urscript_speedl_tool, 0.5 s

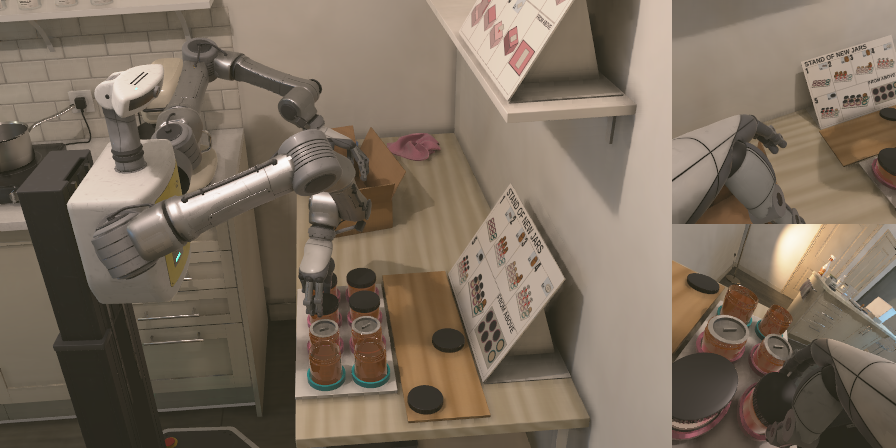R -89 1023 1398, 1 100 1, -35 1 -94, 65, tips 12 11 134, 26 93 135, 7 92 135, -11 46 60. L -28 874 1752, 4 94 -34, -99 0 -12, 93, tips 10 4 134, 26 -106 136, 7 -106 135, -11 -44 71. Base. Camera 1101, -3 50 86, 100 5 0

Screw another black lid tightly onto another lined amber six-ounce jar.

speedl(in_tool([0.000, 0.001, 0.001, 0.00, 0.00, 0.00]), a=5) # right
rq_move(84) # right
set_thumb([-0.005, -0.048, 0.006]) # right
set_index([0.005, 0.030, 0.001]) # right
set_middle([0.000, 0.027, 0.004]) # right
set_ring([0.000, 0.000, 0.000]) # right
speedl(in_tool([0.000, 0.000, 0.000, 0.00, 0.00, 0.00]), a=5) # left
rq_move(25) # left
set_thumb([0.000, 0.000, 0.000]) # left
set_index([0.000, 0.000, 0.000]) # left
set_middle([0.000, 0.000, 0.000]) # left
set_ring([0.000, 0.000, 0.000]) # left
set_base([0.000, 0.000, 0.000])
